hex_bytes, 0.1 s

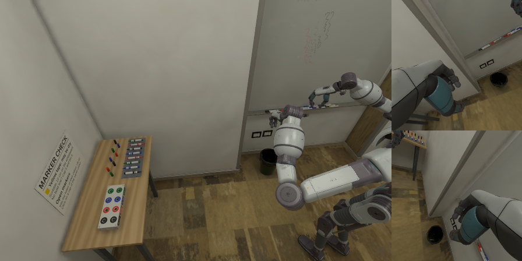R 836 971 1244, 1 100 1, -80 0 60, 31, tips 22 33 154, 34 83 155, 9 84 154. L 481 971 1011, -1 100 0, 23 0 -97, 40, tips 21 -28 153, 34 -88 154, 9 -88 154. Base. Camera 2056, -3 69 72, 100 5 0

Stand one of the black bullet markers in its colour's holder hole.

800800800800800800BDD800800800800800800800800800800800800800800800AA18008008008008008008008008006778168CE
